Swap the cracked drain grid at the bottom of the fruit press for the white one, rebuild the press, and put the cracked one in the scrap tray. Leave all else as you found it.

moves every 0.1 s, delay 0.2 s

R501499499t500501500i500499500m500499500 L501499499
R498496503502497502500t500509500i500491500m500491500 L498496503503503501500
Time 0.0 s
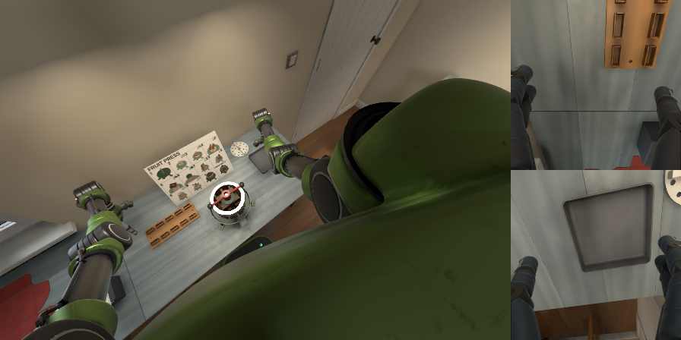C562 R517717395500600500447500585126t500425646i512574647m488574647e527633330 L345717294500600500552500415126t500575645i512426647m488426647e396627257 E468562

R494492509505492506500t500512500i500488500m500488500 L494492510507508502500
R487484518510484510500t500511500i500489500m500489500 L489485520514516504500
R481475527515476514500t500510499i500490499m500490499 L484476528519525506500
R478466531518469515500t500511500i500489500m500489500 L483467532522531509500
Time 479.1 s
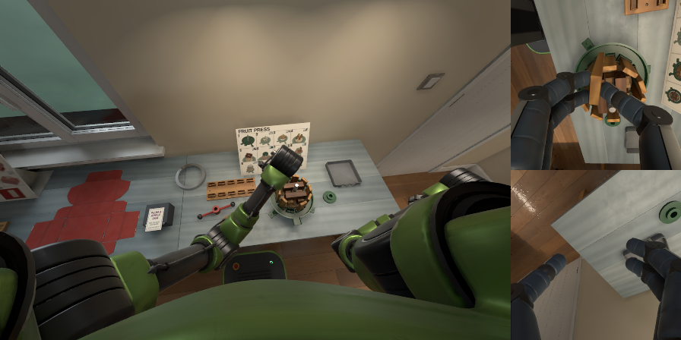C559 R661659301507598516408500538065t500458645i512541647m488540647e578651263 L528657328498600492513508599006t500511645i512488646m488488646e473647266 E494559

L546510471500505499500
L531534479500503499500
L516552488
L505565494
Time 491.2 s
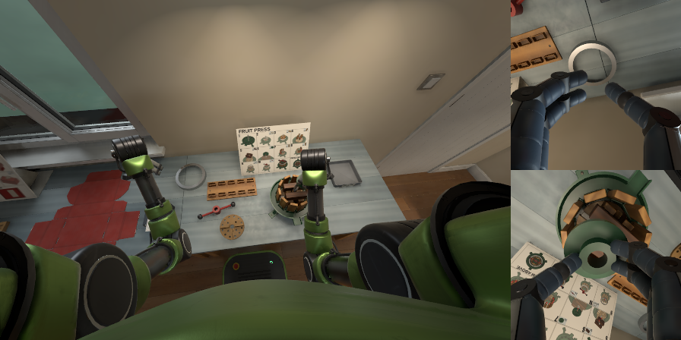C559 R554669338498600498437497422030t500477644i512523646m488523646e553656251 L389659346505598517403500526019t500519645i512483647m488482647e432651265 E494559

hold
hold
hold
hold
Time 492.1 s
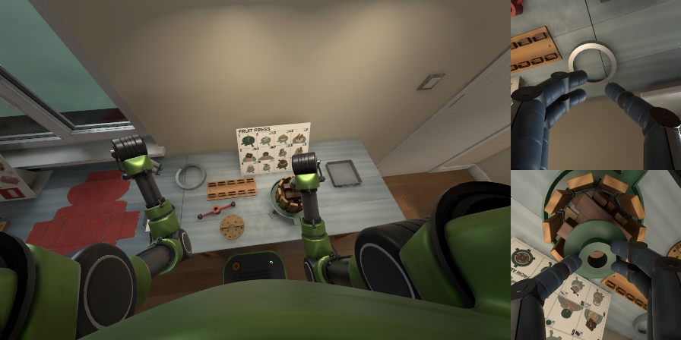C559 R550674338498600497438496422030t500477644i512523646m488523646e553656249 L389659346505598517403500526019t500519645i512483647m488482647e432651265 E494559

R500505500499500500500
R500506499
R500507500
R500507499t500523491
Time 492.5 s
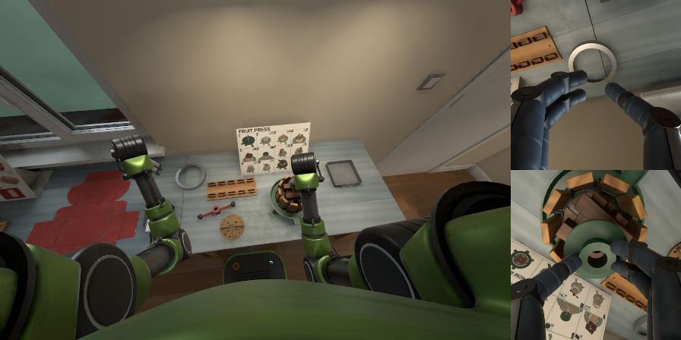C559 R550676338498600496438495422030t500477644i512523646m488523646e553656249 L389659346505598517403500526019t500519645i512483647m488482647e432651265 E494559

R501507499
R501506499
R501506499
R501506499
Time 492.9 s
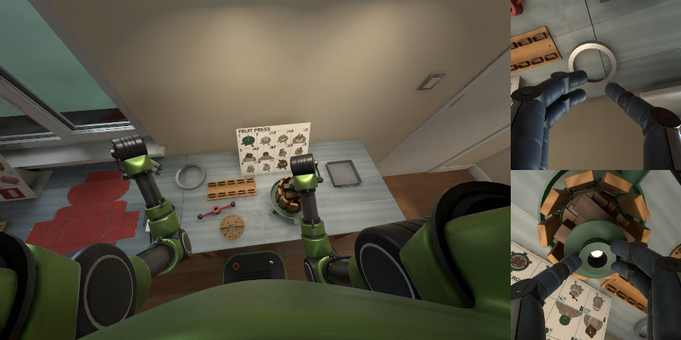C559 R550679338498600496438495422030t500477644i512523646m488523646e554656248 L389659346505598517403500526019t500519645i512483647m488482647e432651265 E494559

R500506498
R500506498
R500506498
R500506499
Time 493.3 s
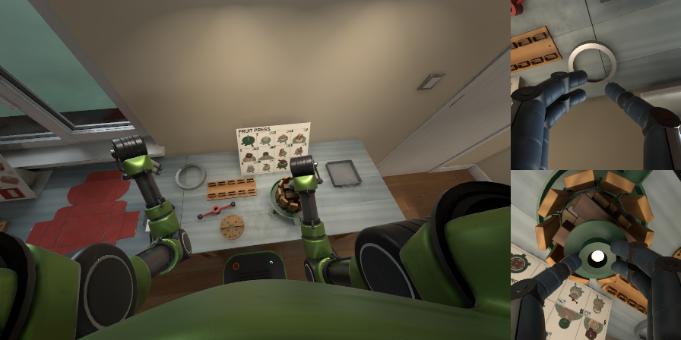C559 R550681338498600496438495422030t500477644i512523646m488523646e554656247 L389659346505598517403500526019t500519645i512483647m488482647e432651265 E494559

R501506499
R501506499
R501506499
R501506499
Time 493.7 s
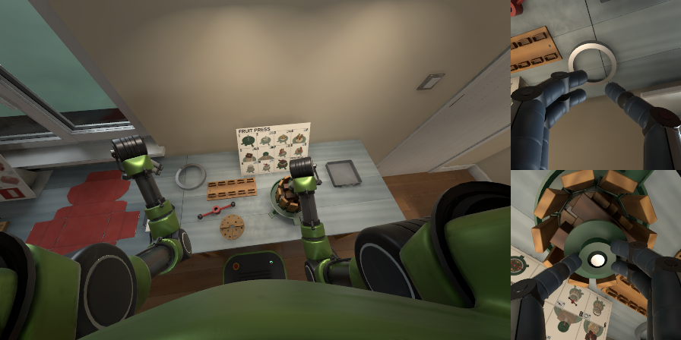C559 R550684338498600496438495422030t500477644i512523646m488523646e554656246 L389659346505598517403500526019t500519645i512483647m488482647e432651265 E494559

R500506499
R500506499
R500506499
R500506499
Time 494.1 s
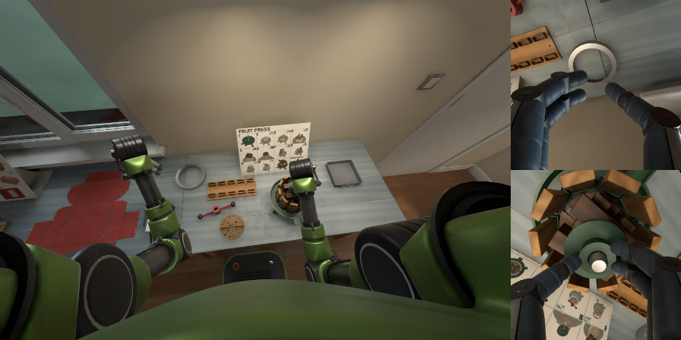C559 R550686338498600496438495422030t500477644i512523646m488523646e554656245 L389659346505598517403500526019t500519645i512483647m488482647e432651265 E494559

R500505499
hold
hold
hold
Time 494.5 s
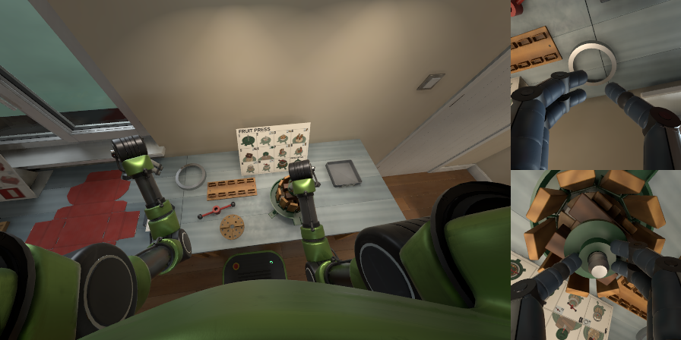C559 R550688338498600496438495422030t500477644i512523646m488523646e554656245 L389659346505598517403500526019t500519645i512483647m488482647e432651265 E494559

R501499499
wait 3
Rt500517494i500484494m500484494 L505512502499504502500t500504500i500496500m500496500
Rt500506499i500494499m500494499 L510526506499509504500t500513500i500487500m500487500
Rt500499500i500501500m500501500 L518544511498515507500t500513500i500487500m500487500
Rt500498500i500502500m500502500 L523556515498519509500
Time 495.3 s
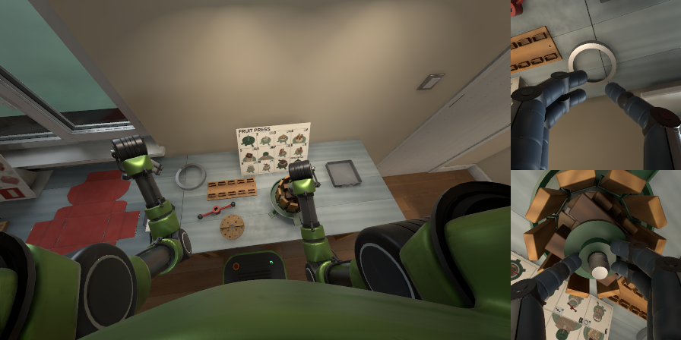C559 R550688338498600496438495422030t500476645i512523646m488523646e554656245 L390660346504599516404499527022t500520645i512481647m488481647e433652264 E494559

R500498499t500497500i500503500m500503500 L527564517499521510500
R500495499t500496500i500504500m500504500 L529568518500523510500
R500486499t500489500i500511500m500511500 L530569518500523511500
R501475498t500491501i500509500 L530570518501524511500
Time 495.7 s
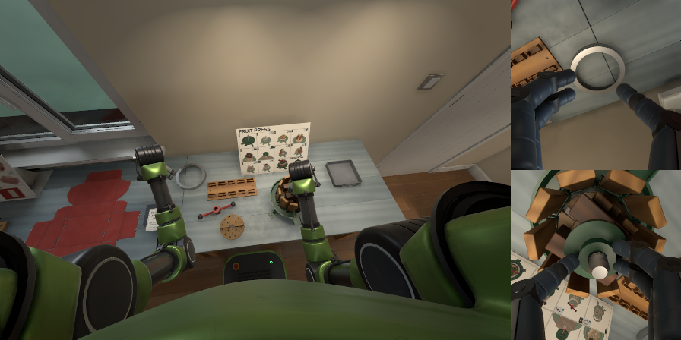C559 R550688338498600496438495422036t500473645i512526647m488526647e554656245 L396677351498599514411492545045t500532645i512470647m488469647e438654257 E494559

R508463497501503500500m500507500 L528570517502524511500
R519455496501506501500 L526570516503524510500
R535456494502511501500t500499500 L524570515503522509500
R549462492502516502500 L521569513503519508500
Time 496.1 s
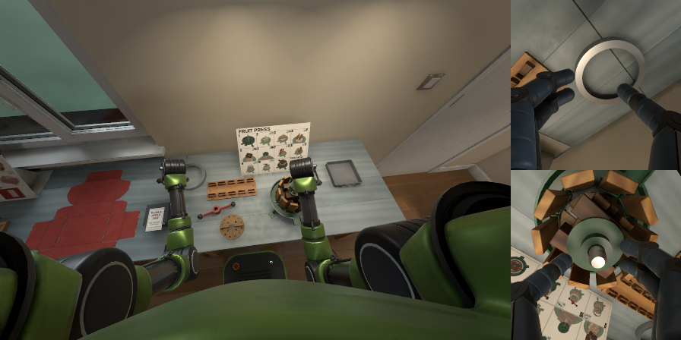C559 R551680338498600496437496423054t500464646i512535647m488535647e554656248 L405699357490598515427482566046t500532645i512469647m488469647e441655252 E494559

R561472490503519501500 L516562510502514505500
R569479488503521501500 L511550506502509503500
R572486486503522501500 L506532503
R573489486503523501500
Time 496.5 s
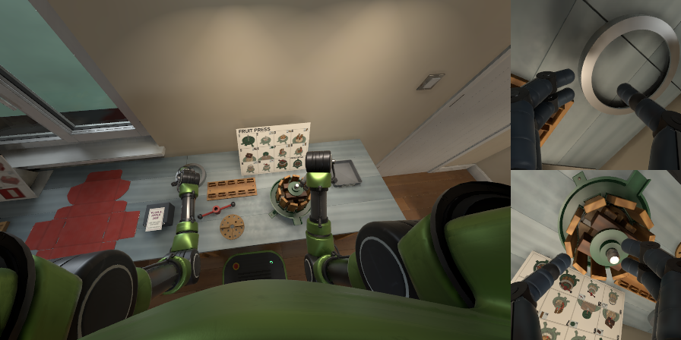C559 R566669336495600500425496434055t500463646i512535647m488536647e553656250 L410720361486597519443476578046t500532645i512469647m488469647e441655253 E494559

R573491486503523500500 L501506500
R573491487503523500500
R573492488504523500500
R573493489504523499500
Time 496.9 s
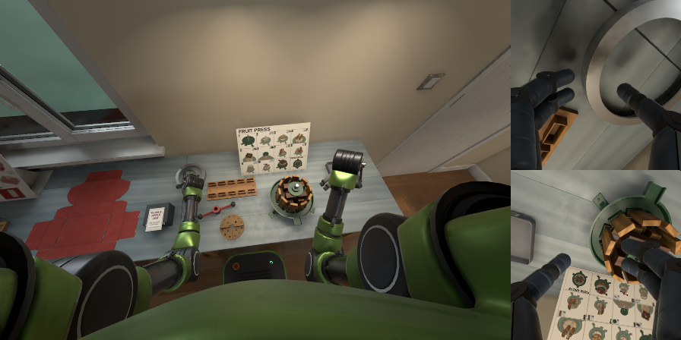C559 R588665332494600504412496454055t500463646i512535647m488536647e555656253 L411726362486597521445475580046t500532645i512469647m488469647e441655254 E494559

R573492489504523499500
R573491488503523499500
R572490488503523499500
R571490487504523498500
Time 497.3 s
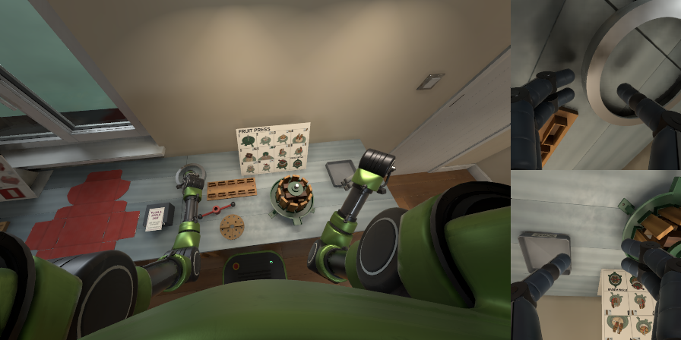C559 R611663329495599510403497476055t500463646i512535647m488536647e560655259 L411726362486597521445475580046t500532645i512469647m488469647e441655254 E494559

R571491487504523498500
R570492486504523498500
R562493488503520498500
R550494490502516498500
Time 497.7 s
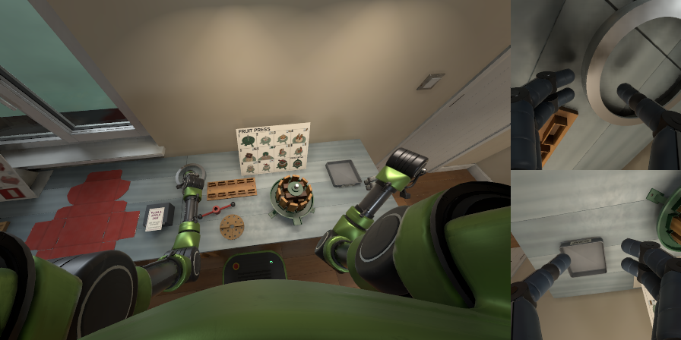C559 R633660326499599515400498501055t500463646i512535647m488536647e569653266 L411726362486597521445475580046t500532645i512469647m488469647e441655253 E494559

R532496493501510498500
hold
hold
hold
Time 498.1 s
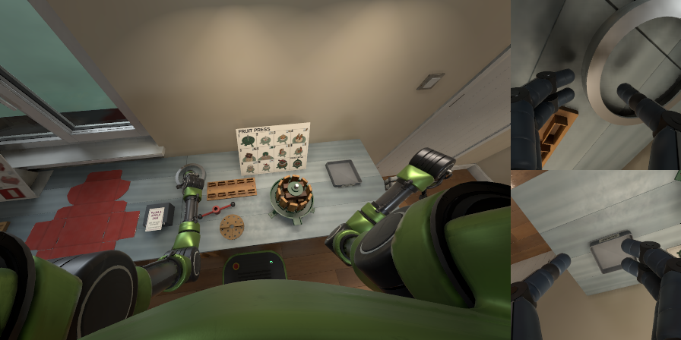C559 R648659323502599517401499517055t500463646i512535647m488536647e575651269 L411726362485597521445474580046t500532645i512469647m488469647e441655253 E494559

hold
hold
hold
hold
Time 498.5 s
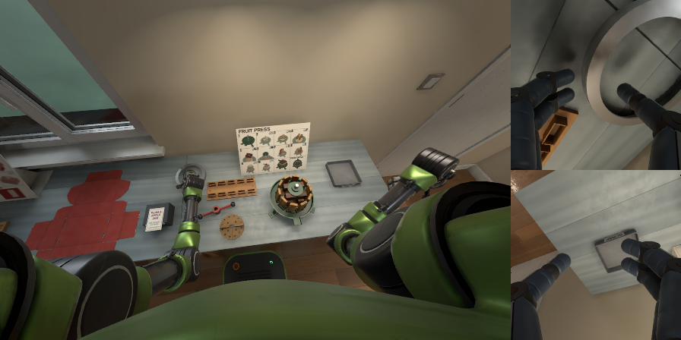C559 R649659323503599517402500518055t500463646i512535647m488536647e575651269 L411726362485597521445475580046t500532645i512469647m488469647e441655253 E494559

L499499499
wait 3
R499499499 L498506499t500496500i500504500m500505500
L498513498t500495500i500505500
L498516498i500505500m500506500
L499515497t500495500i500505500m500506500
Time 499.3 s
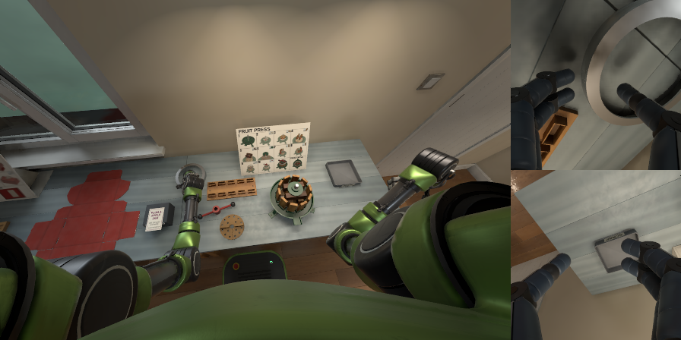C559 R649659323503599517402500518055t500463646i512535647m488536647e575651269 L411727362486597521445475580043t500531645i512471647m488471647e441655254 E494559

L499511498t500495500i500505500m500506500
Li500505500m500506500
Lt500495500i500505500m500506500
L500501499t500496500i500505500m500506500
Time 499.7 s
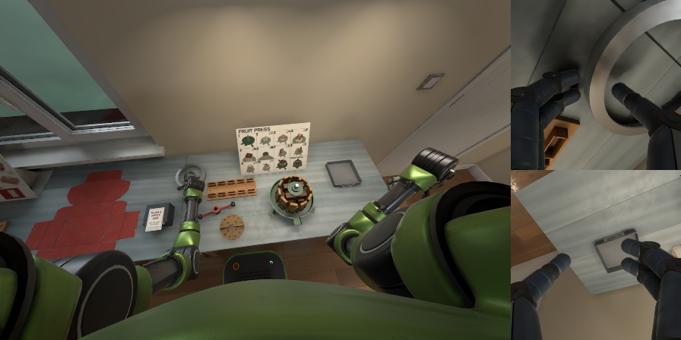C559 R649659323503599517402500518055t500463646i512535647m488536647e575651269 L411732362485597521445475580030t500525645i512476647m488478647e441654255 E494559

Lt500495500i500505500m500506500
Lt500496500i500505500m500506500
Lt500496500i500505500m500501500
Lt500495500i500505500
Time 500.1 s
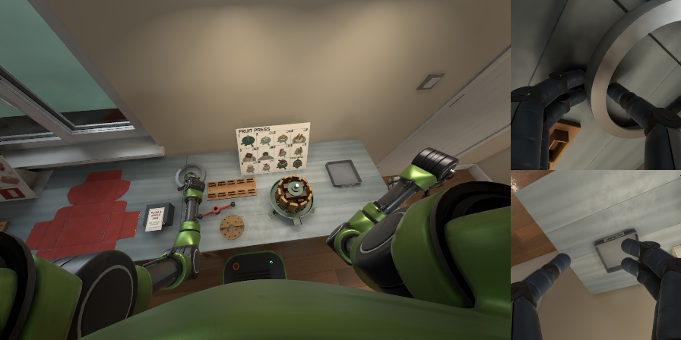C559 R649659323503599517402500518055t500463646i512535647m488536647e575651269 L411732362486597521445475580019t500520645i512482647m488484647e441654255 E494559

Lt500501500i500505500
Lt500493497i500506498m500509497
L499498499t500484493i500512495m500516494
L499495499t500477489i500517492m500520492
L500483500m500518492
L502468499
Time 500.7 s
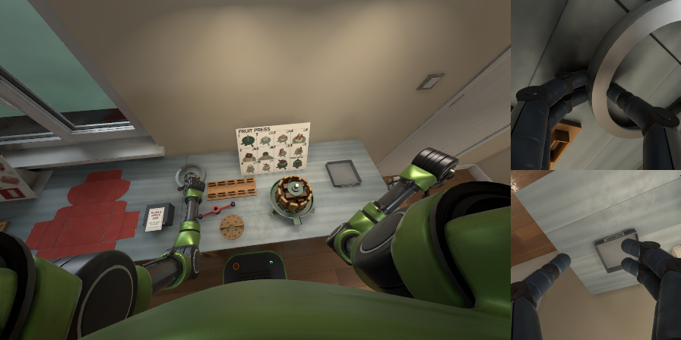C559 R649659323503599517402500518055t500463646i512535647m488536647e575651269 L411732362486597521445475580014t500517645i512486646m488486647e441654255 E494559

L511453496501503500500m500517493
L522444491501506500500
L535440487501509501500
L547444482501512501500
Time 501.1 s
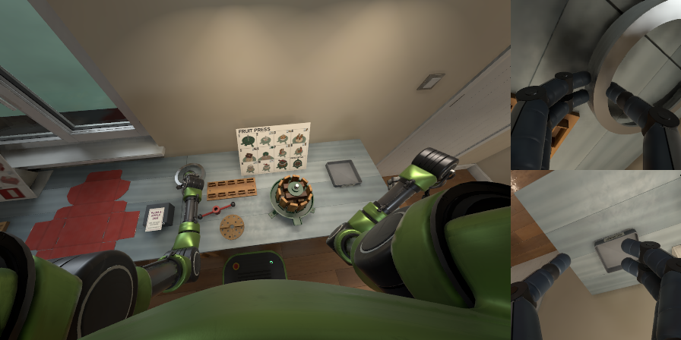C559 R649659322503599517402500518055t500463646i512535647m488536647e576651268 L413723361486597520446475580014t500518645i512487646m488487646e442655250 E494559

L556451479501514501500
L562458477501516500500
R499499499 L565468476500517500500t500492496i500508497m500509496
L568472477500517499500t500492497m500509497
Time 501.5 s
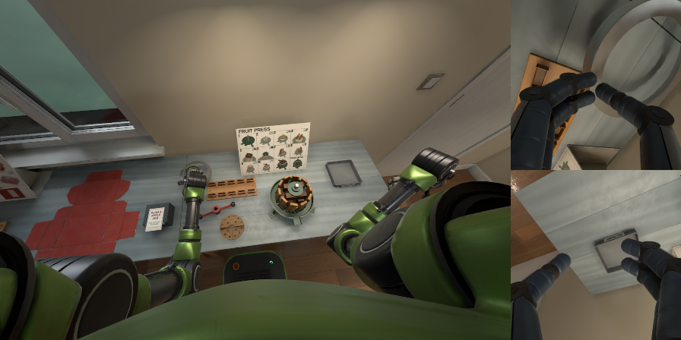C559 R649659323503599517402500518055t500463646i512535647m488536647e575651269 L427706356488597523456474586000t500503639i512496642m488497642e443656241 E494559

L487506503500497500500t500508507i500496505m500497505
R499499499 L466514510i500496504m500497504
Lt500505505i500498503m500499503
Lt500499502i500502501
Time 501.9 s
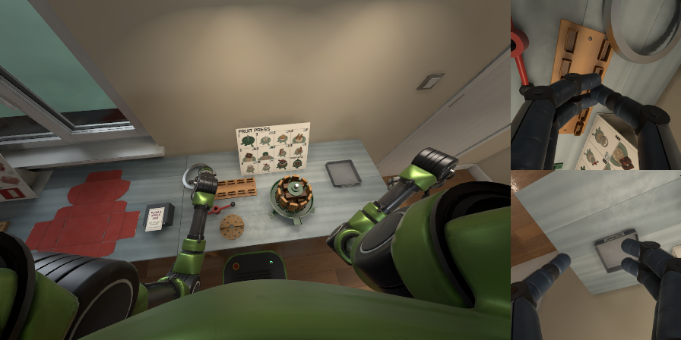C559 R649659323503599517402500518055t500463646i512535647m488536647e575651269 L438700353490596524465474590000t500505642i512495645m488496645e443656239 E494559

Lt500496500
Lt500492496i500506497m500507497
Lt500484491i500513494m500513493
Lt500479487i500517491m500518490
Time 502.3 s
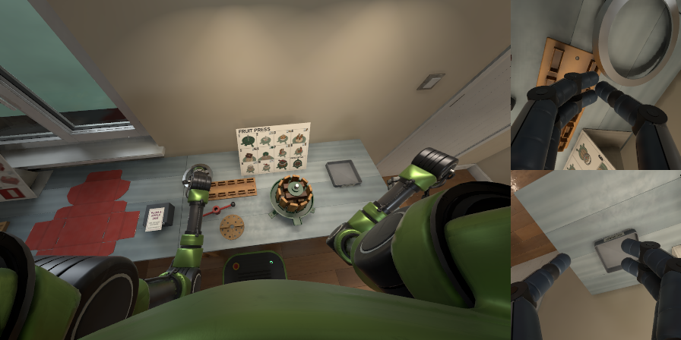C559 R649659323503599517402500518055t500463646i512535647m488536647e575651268 L431703355489597524460474588000t500507645i512495647m488496647e443656239 E494559

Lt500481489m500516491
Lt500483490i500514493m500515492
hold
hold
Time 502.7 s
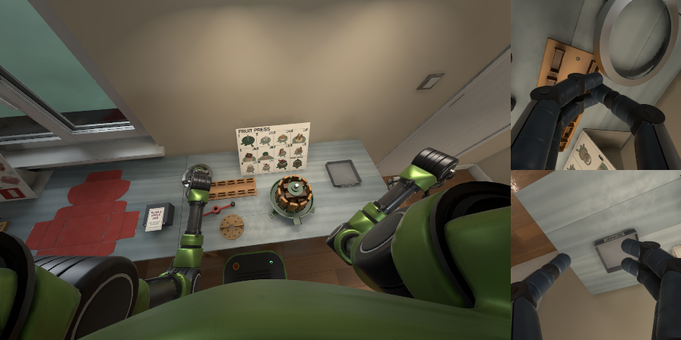C559 R649659323503599517402500518055t500463646i512535647m488536647e575651269 L431703355489597524460474588000t500502643i512499645m488499645e443656240 E494559

L489506501498499496500t500487492i500511494m500511494
L478514504496499492500t500502499i500496499m500496499
L466529507495498489500t500521503i500478502m500479502
L462540508494498488500t500528503i500472502m500472502
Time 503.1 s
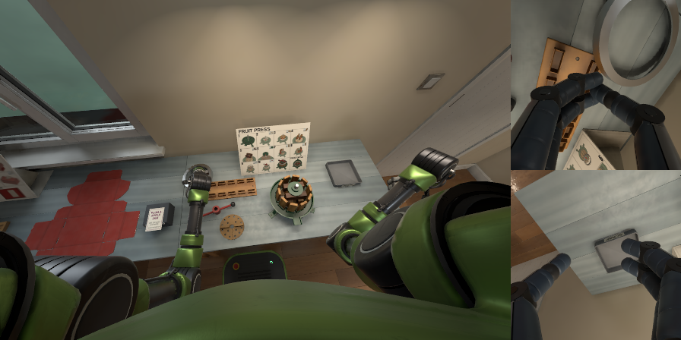C559 R649659323503599517402500518055t500463646i512535647m488536647e575651269 L430704355490597523459475588000t500502643i512499645m488499645e443656241 E494559

L469544505496498490500m500476502
L481539503t500515500i500485500m500485500
L491527500t500506500
L497514499500500499500i500497500
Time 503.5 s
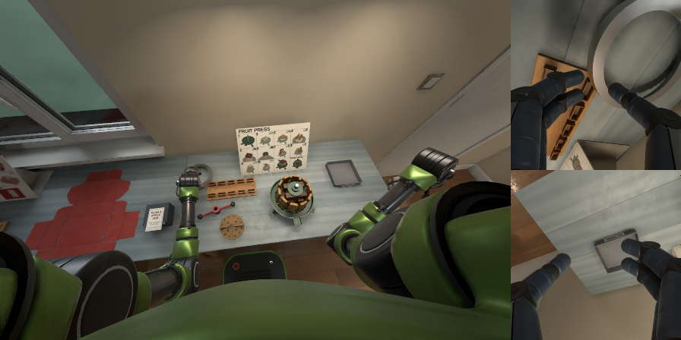C559 R649659323503599517402500518055t500463646i512535647m488536647e575651269 L420716357502599517455486588037t500528646i512473647m488474647e441655248 E494559

L499505498m500498500
hold
hold
hold
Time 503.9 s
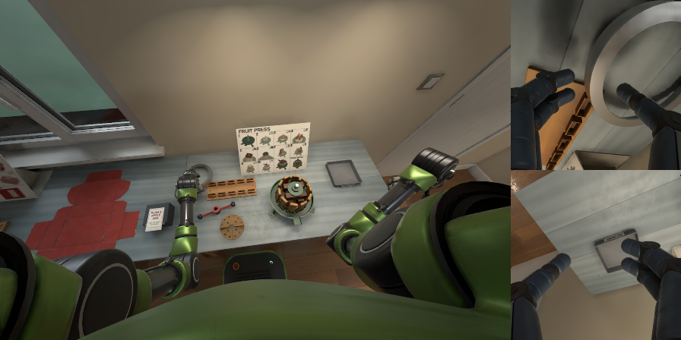C559 R649659323503599517402500518055t500463646i512535647m488536647e575651269 L419721358503599516455487588046t500532645i512469647m488469647e441655249 E494559

L500504501499501500500t500495500i500505500m500505500
L501508502498501501500
L501512502t500495500i500505500m500505500
L500513501t500495500i500505500m500505500
L500511500t500495500i500505500m500505500
